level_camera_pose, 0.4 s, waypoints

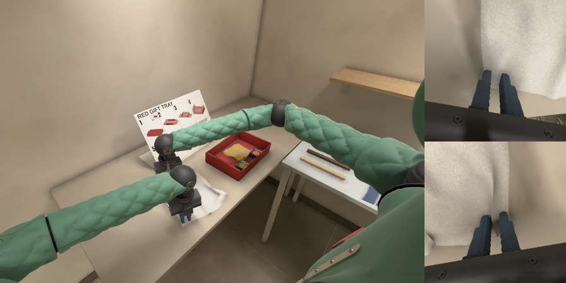R -166 687 644, -1 100 0, -90 -1 -44, 14. L -78 687 466, 0 100 -1, 90 0 43, 14. Base. Camera 701, 2 58 82, 100 -3 0
R458672411499600500410499456014 L480672366500600499590500543014 B500500500

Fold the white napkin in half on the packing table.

R459672411499600500410500456008 L481672366501600500590499543008
